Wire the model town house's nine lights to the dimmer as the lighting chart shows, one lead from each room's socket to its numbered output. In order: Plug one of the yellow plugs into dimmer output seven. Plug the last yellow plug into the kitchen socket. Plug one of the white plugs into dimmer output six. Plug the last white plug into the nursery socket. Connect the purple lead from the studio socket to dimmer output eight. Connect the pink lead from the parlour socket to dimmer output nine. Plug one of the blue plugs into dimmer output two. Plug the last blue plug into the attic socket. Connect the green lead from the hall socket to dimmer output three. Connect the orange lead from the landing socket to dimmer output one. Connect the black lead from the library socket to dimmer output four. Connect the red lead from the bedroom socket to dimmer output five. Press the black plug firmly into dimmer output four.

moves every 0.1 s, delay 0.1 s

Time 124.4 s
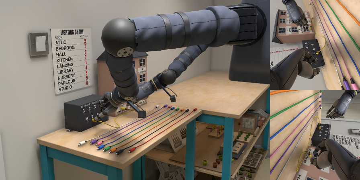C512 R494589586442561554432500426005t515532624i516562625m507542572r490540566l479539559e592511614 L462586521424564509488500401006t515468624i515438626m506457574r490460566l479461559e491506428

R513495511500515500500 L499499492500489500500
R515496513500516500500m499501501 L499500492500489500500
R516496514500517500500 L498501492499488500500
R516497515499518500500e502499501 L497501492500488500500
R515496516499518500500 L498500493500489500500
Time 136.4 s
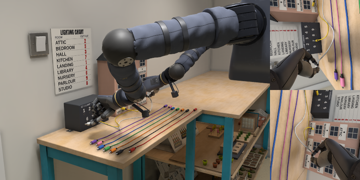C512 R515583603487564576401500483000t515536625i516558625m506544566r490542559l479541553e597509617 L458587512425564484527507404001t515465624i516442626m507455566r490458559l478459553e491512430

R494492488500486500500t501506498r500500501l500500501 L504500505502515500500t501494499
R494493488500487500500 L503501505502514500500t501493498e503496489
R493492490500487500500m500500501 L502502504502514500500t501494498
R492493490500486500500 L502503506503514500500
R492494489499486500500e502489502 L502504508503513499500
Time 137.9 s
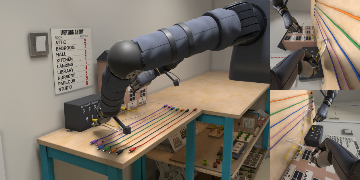C512 R496573586440564547438500421000t515536624i516559625m506544567r490542560l478541554e597498618 L460594529437563545456519412000t515464624i516442626m507455566r490458559l478459553e493517426

R492500499500496500500 L495502507500504499500r500500501
R491501499499497500500 L494501506500504499500t500494498
R491501501500497500500 L494501506500503499500
R493501501500497500500 L495502506500502500500
R495501501 L497501504500502500500
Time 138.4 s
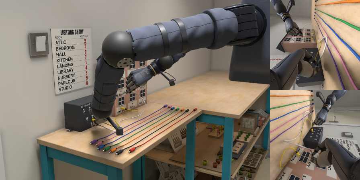C512 R491574586437565542444500417000t515536624i516559625m506544567r490542560l478541554e594498617 L457596533442564551449520416000t515465624i516443625m507456566r490458559l478459553e490513435

R496501501500499500500 L498500502
hold
hold
hold
R500499500500500501500 L500499501501498500500
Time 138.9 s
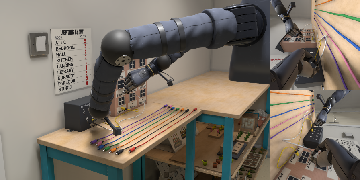C512 R489574586436565541446500416000t515536624i516559625m506544567r490542560l478541554e593499616 L456596534443564552448520417000t515465624i516443625m507456566r490458560l478459553e489513437

R499498501501501502500 L499499502501497500500
R498498501 L498499502500496500500
R498499501501501501500 L498499502500496500500
R499499501 L499499501
R499499500 L499499500
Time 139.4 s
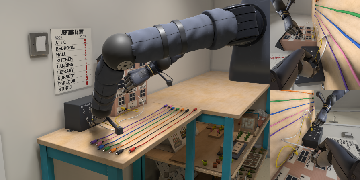C512 R488574587435563543445500417000t515536624i516559625m506544567r490542560l478541554e593500616 L455596535440563549453521415000t515465624i516443625m507456566r490458560l478459553e490515436

R499498501 L499499500
R499499501 L498500501t501493499i500505499m500500501
R499500502 L498500502
hold
R499500500 L500499501
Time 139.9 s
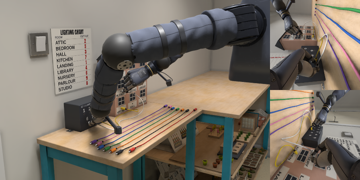C512 R488573587435563543445500417000t516537624i516558625m506544567r490542560l478541554e593500616 L455596536440563549453521415000t515464625i516442626m507456567r490458560l478459553e490515436

R498500500 L499499501
R498500501
L499500501
R499500501t499505499
Rt499506498i501493498m500500499r500500499l500500499
